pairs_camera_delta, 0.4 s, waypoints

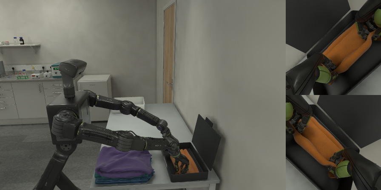R 229 473 1227, -13 95 28, 95 4 30, 4, tips 21 41 124, 29 59 126, 5 61 124, -12 53 120, -27 57 109. L 210 417 1403, -13 95 28, -99 -14 3, 2, tips 16 -38 124, 22 -55 127, 3 -55 125, -13 -49 122, -27 -49 110. Base. Camera 852, -2 -95 -30

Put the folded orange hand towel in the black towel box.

R: position x=+0 y=-1 z=+0 rotation rx=-0.1 ry=-0.1 rz=+0.1 grip=-4 thumb thumb_x=+0 thumb_y=+36 thumb_z=-20 index index_x=-9 index_y=-20 index_z=-9 middle middle_x=+0 middle_y=-8 middle_z=-3 ring ring_x=+0 ring_y=-1 ring_z=-1 little little_x=+0 little_y=+0 little_z=+0 | L: position x=+0 y=-1 z=-1 rotation rx=+0.1 ry=+0.0 rz=+0.1 grip=-2 thumb thumb_x=+4 thumb_y=-39 thumb_z=-21 index index_x=-4 index_y=+25 index_z=-12 middle middle_x=+2 middle_y=+10 middle_z=-5 ring ring_x=+0 ring_y=+2 ring_z=-1 little little_x=+0 little_y=+0 little_z=+0 | base forward=+0 left=+0 turn_left=+0.0
